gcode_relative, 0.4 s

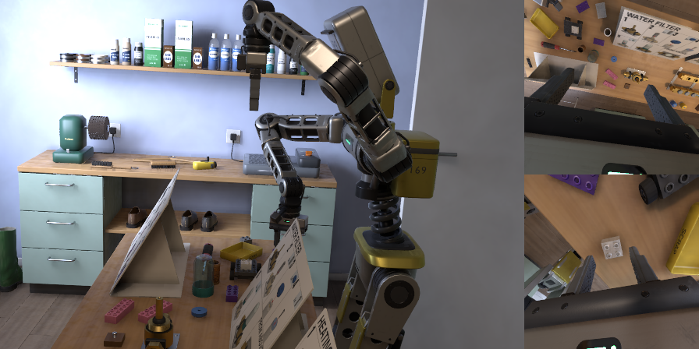R 257 -94 54, 0 0 -100, 94 -33 0, 53. L 387 204 546, 0 0 -100, 0 100 0, 110. Base. Camera 405 1611 706, -3 -97 -23, -100 2 6

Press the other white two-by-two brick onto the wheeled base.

T1 G91 G1 X-0.3 Y-0.8 Z-3.3
